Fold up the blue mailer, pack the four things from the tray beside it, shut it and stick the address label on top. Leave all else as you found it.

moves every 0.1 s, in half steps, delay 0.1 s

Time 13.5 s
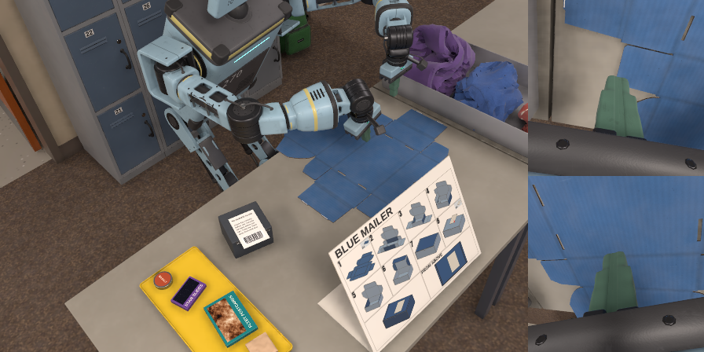C546 R557775549519595525430530435000e468725523 L585775602500600500426500433000e575715679

R522516500 L502516502
hold
hold
R502536504 L503534506
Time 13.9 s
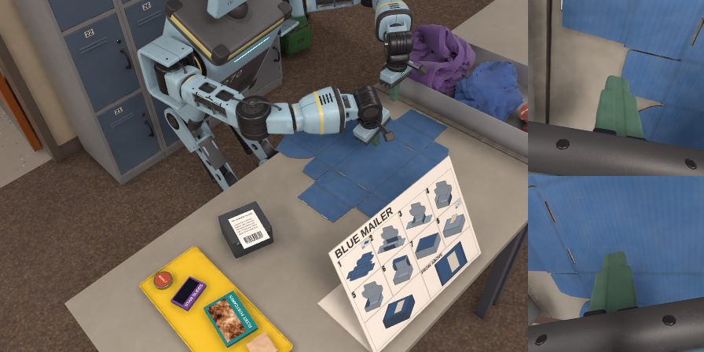C546 R562778549521594526430533437000e473728529 L585779603500600500426500433000e576718679

R503574510 L505568511e502522502
R503588512 L505580511
R501578510500498500500 L503570508
R499554506 L501548506
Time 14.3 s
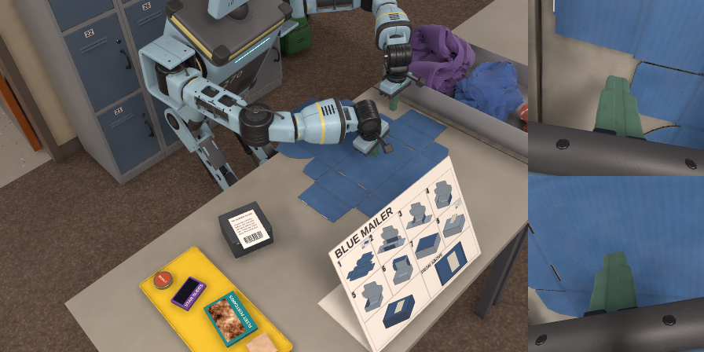C546 R563793551521594526430533437000e474735530 L586793605500600500426500433000e576722679

R500532502 L500526502
R500518500 L500512500
R500524500 L500512500
hold
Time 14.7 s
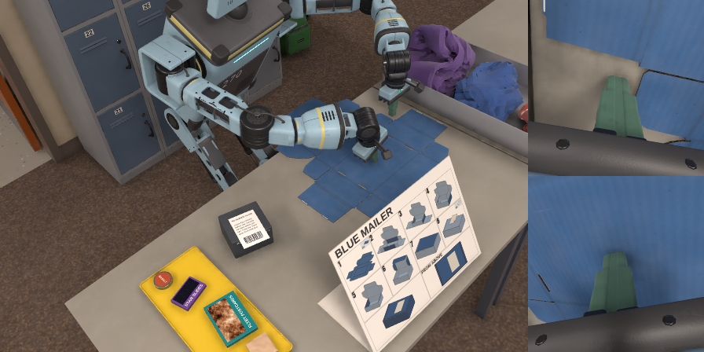C546 R563798551521594526431533436000e474739531 L586798605501600500426500433000e576725679

hold
L494508495
L487504489
L483502486
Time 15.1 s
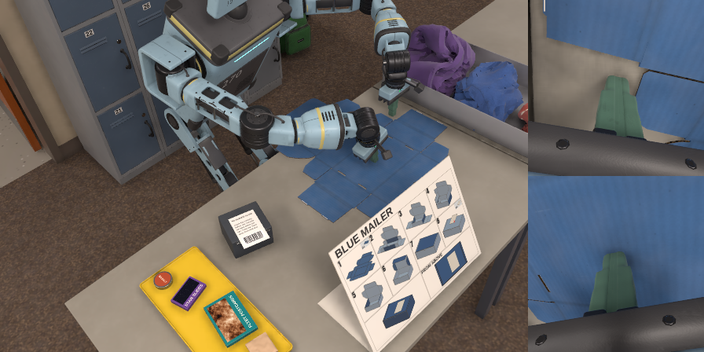C546 R563798551521594526431533436000e474739531 L586798605501600500426501433000e576725679

L487502487
hold
L500502496500500502500
L500500496
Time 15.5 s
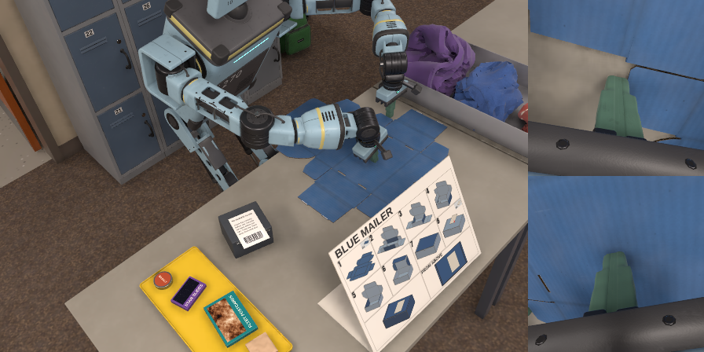C546 R563798551521594526431533436000e474739531 L584798603501600500426501433000e576725678

L500498496498500502500
L498494496495500506500
L499490494493500507500
L497486494489500513500
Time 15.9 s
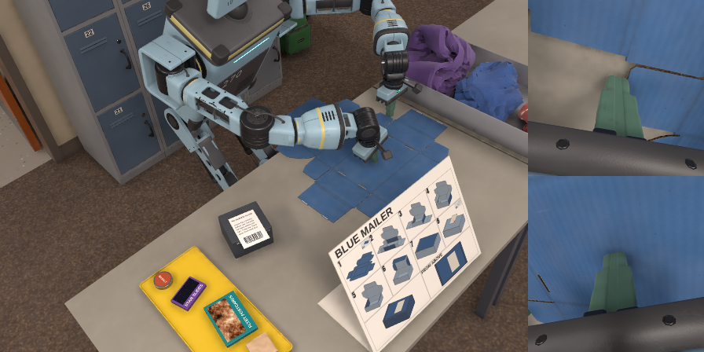C546 R563798551521594526431533436000e474739531 L584797603498600498426498433000e576726679

L495482491486500517500
L495484491484500518500
L493484489482500520500
L491482487482500520500
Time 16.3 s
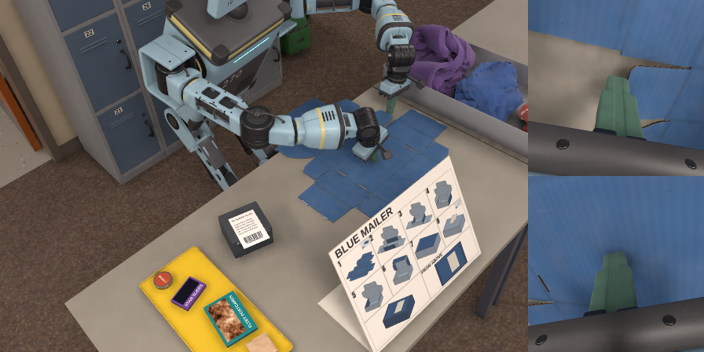C546 R563798551521594526431533436000e474739531 L583794603487598488427483433000e576726683

L488478485484500516500
L475472473491500511500
L462466462e502480480
L453470453500502500500e502478466
